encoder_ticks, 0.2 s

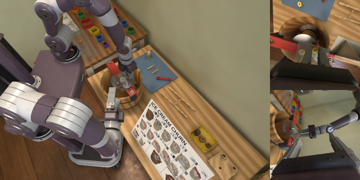R joints 14 29 46 101 -107 -91 93, 330 -36 391, -6 100 0, 0 0 100, 94. L joints -4 13 39 110 0 18 -129, 358 168 267, 0 0 -100, 74 -67 0, 23. Torso joints 830. Base. Camera 504 -405 1078, -11 50 -86, 99 9 -8
2206,2379,2570,3202,827,1010,3111,94,2003,2197,2491,3301,2049,2251,585,23,830,0,0,2048

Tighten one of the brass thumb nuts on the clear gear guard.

2206,2379,2569,3201,827,1010,3112,94,2003,2201,2490,3298,2047,2252,292,0,829,0,0,2048
